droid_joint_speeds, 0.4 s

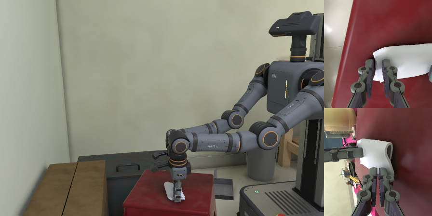R joints 39 -11 45 49 -75 3, 614 82 456, 9 84 -54, -6 -54 -84, 2. L joints 49 2 46 11 -96 -2, 639 194 451, -1 -17 -98, -3 -98 17, 14. Torso joints 326. Camera 849 1176 1007, -16 -96 -21, -99 16 -2

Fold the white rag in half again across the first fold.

[0.00, 0.00, -0.01, 0.00, 0.00, 0.00, 0.94, 0.00, -0.03, -0.01, -0.02, 0.01, 0.01, 0.98, 0.000]
